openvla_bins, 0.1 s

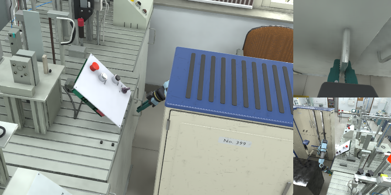R -41 64 2084, -69 48 54, 16 -63 76, 9. Camera 2044, 7 -76 -64

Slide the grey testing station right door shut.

128 128 128 128 128 128 0
